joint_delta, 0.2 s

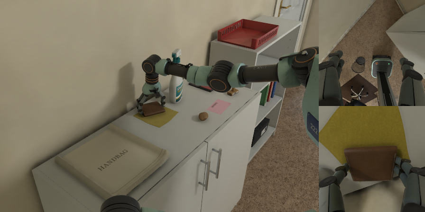R joints 52 42 32 20 -87 -54, 542 -664 22, 3 -10 -99, 94 34 -1, 102, tips 0 -61 147, 12 58 147, -12 58 147. L joints 57 0 59 0 -116 90, 656 237 125, 0 0 -100, 0 -100 0, 126, tips 0 75 145, 12 -74 147, -12 -74 147. Torso joints 749. Camera 624 555 778, -8 -85 -52, -99 10 0

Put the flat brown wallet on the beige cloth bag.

R499500500502501500484t500521500i500482501m500483500
